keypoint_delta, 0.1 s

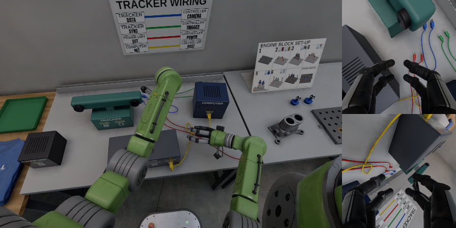R 110 689 378, -80 38 46, -59 -63 -51, 59, tips 18 -37 147, 18 38 147, -18 22 146, -18 -21 146. L -78 638 455, -27 95 15, 49 0 87, 18, tips 18 17 146, 18 -17 147, -18 -18 146, -18 18 147. Base. Head -6 55. Camera 1668, 0 82 57, 100 0 0

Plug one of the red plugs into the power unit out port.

R500500500503502502498497497t500500500i500500500m500500499r500500499 L500500500502500503498500495t500500500i500500500m500500500r500500500 B501500500 E500500
